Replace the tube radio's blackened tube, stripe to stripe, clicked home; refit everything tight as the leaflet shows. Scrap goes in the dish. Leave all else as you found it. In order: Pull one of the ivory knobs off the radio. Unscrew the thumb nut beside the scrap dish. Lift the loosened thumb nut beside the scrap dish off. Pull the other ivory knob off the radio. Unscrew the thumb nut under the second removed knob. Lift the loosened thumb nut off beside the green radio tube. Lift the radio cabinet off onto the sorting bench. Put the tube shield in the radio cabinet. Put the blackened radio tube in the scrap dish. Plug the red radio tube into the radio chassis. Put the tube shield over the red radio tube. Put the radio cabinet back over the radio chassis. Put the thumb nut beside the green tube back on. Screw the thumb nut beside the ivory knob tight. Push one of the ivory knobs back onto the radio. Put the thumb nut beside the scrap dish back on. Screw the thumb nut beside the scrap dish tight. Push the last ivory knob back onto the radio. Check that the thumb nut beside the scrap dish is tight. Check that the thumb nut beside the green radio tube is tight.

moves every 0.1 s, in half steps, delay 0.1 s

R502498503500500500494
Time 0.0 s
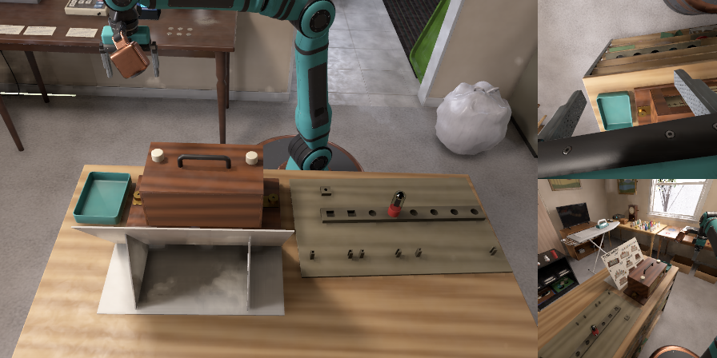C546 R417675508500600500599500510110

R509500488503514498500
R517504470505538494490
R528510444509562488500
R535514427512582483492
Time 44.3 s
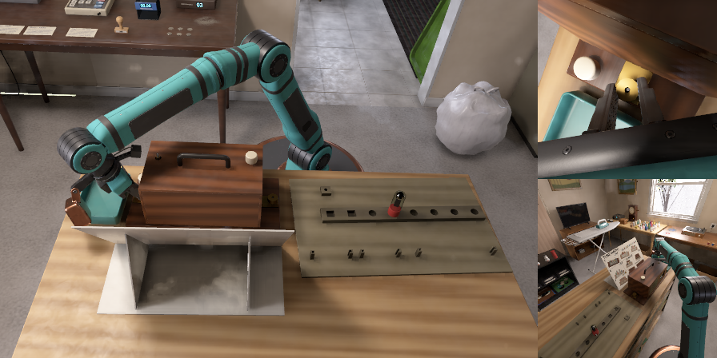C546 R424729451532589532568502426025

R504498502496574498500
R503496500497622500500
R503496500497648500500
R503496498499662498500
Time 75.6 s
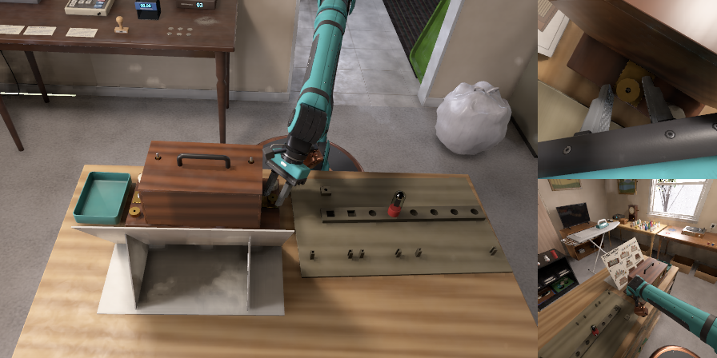C546 R513730450466589471435500576037

R498498504498628501500
R499498506500642503500
R499498506501654502500
R502498506501654502500
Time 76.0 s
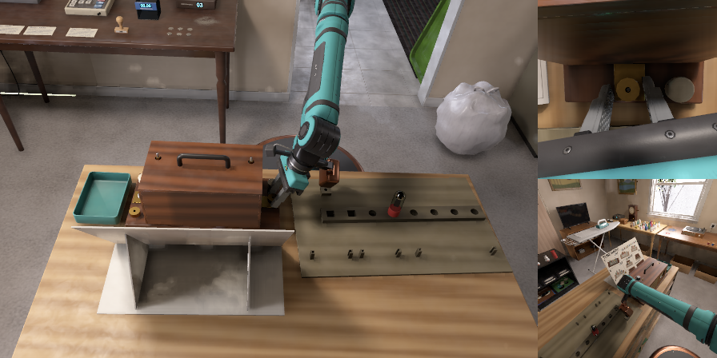C546 R513730450456590500500500600037

R501498504501648502500
R502498506501612502500
R501496504501568502482
R501496504501502502500
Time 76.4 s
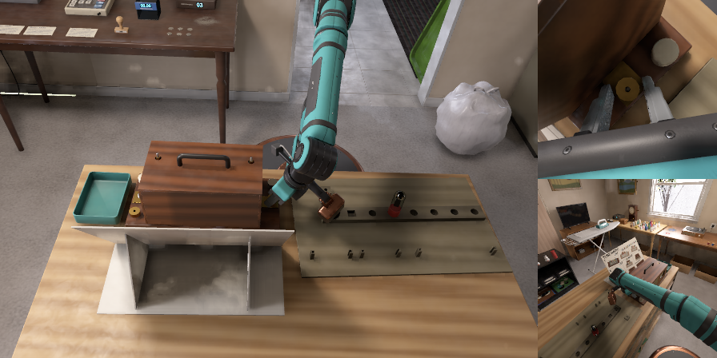C546 R513730451465589527562500578037

R501496502500442500500
R500496500500390500500
R499496498500358500500
R500496497500346500492
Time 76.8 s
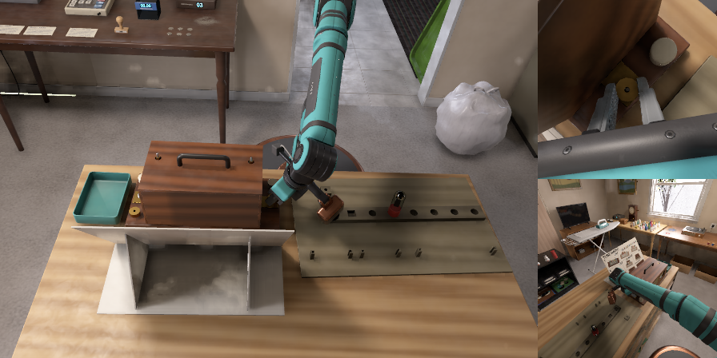C546 R513730451462589523552500585026

R500496497501346502500
R502498499501354502500
R502498499501366502500
R502496499501382502500
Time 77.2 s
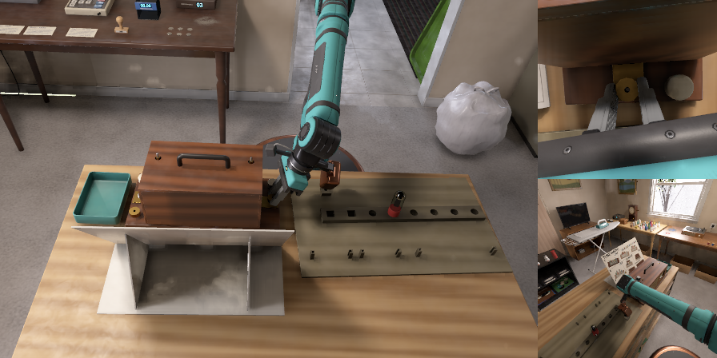C546 R513730450458590485467501595025

R502496499500416503500
R501496502500456503515
R500498503500512503512
R500498503501558502500
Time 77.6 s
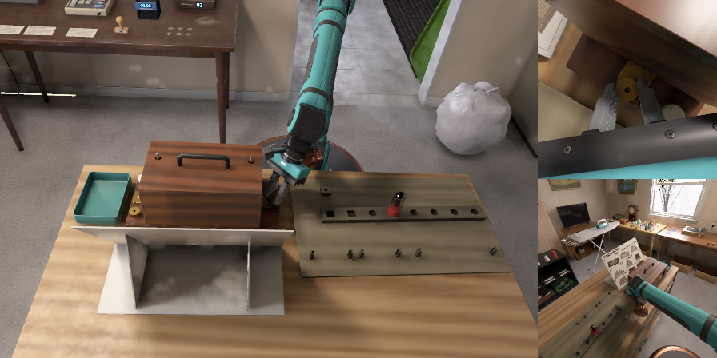C546 R513730450468589469431501573036

R498498504500596500500
R498496504500618500500
R499498506500634500500
R499496506500648503500
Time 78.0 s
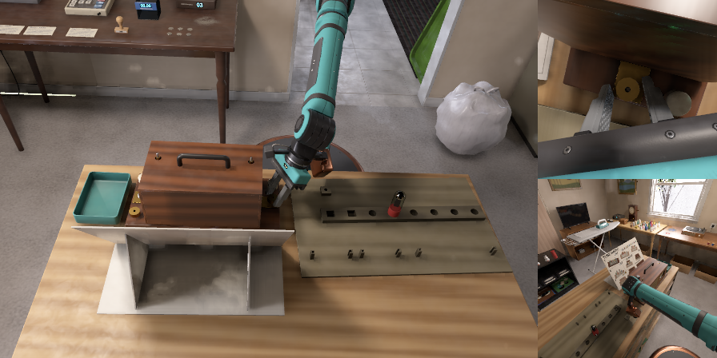C546 R513730450459590483462500593037

R501498504501656502500
R501498504501652502500
R501498504501636502500
R501496504501596502500
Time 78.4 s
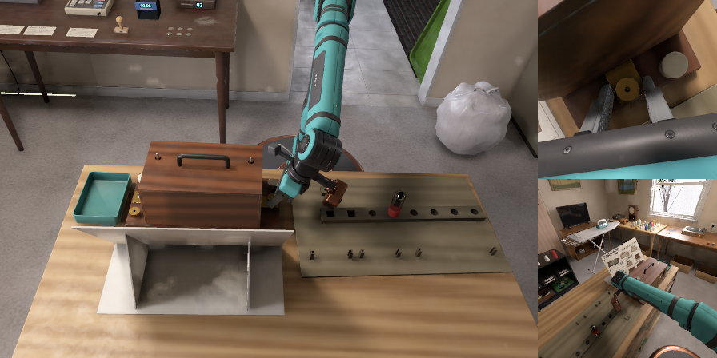C546 R513730450461590520547500588037

R501496504501546502482
R501496504501478502500
R501498502500420500500
R500498500500374500500
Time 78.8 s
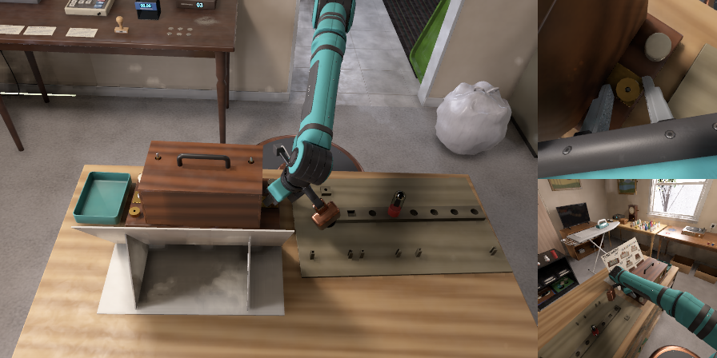C546 R513730451466589529565500576037

R502498499500350500500
R500496497498346501500
R503496498500350500500
R503496498500360500500
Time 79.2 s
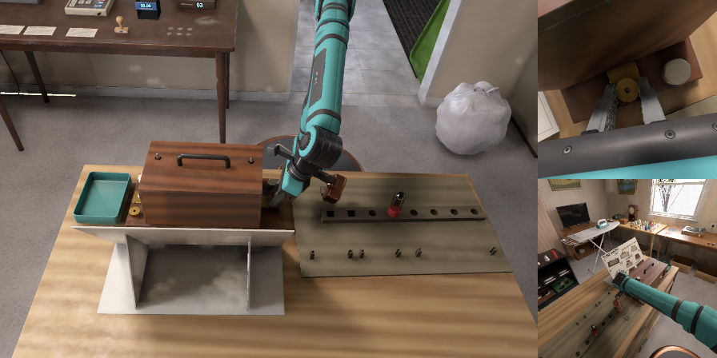C546 R512730450455589498496500600027

R503496500500370500490
R503496500500400503500
R501496502500438503515
R501496502500470503511
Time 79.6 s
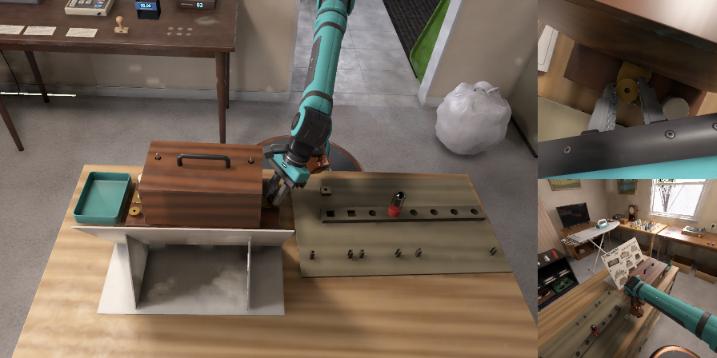C546 R512730450465590473440501580027

hold
hold
hold
hold
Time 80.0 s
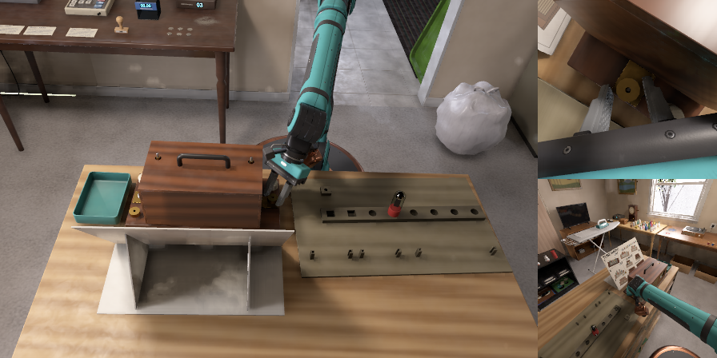C546 R513730450467589469430500572038

R500498503500506500500
R500498503500534500503
R500496503500568500500
R500496503500600500496
R500496503500622500500
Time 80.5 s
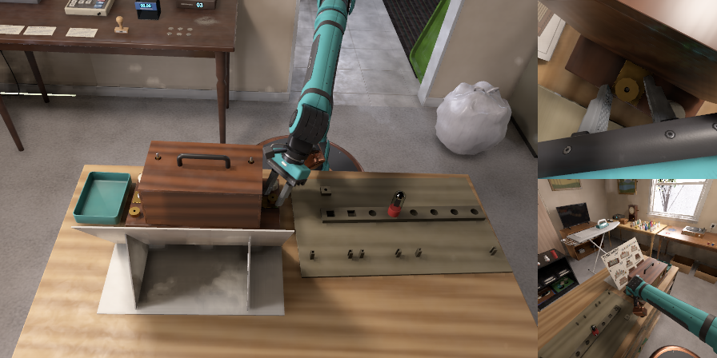C546 R513729450463589475445500584041

R498498504500636500500
R498498504498650501500
R501498504500656503500
R501498504501652502500
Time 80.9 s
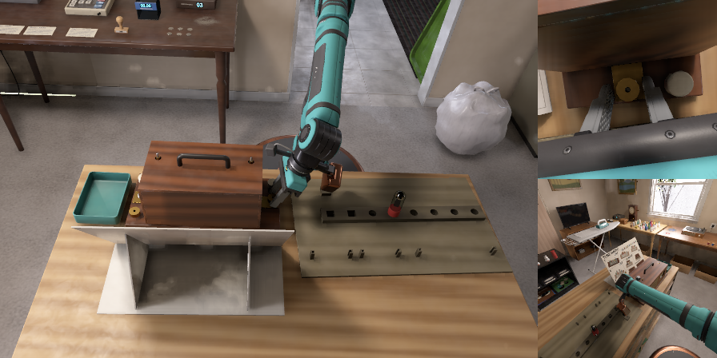C546 R512729450456590501502500600037

R502496506501630502500
R501496504501586502500
R501496504501530502482
R500498503501464502500
